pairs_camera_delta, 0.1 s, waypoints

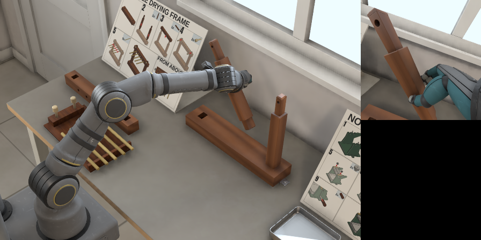R 166 -100 1753, -17 37 91, 83 -45 33, 29, tips 13 15 105, 17 56 105, 3 57 105. Base. Camera 1280, -2 -74 -67

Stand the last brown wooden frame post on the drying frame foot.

position x=-46 y=-32 z=-8 rotation rx=+16.1 ry=-10.2 rz=+9.4 grip=-15 thumb thumb_x=+1 thumb_y=+20 thumb_z=-5 index index_x=+0 index_y=-13 index_z=-4 middle middle_x=+0 middle_y=-7 middle_z=-2 | base forward=+0 left=+0 turn_left=+0.0
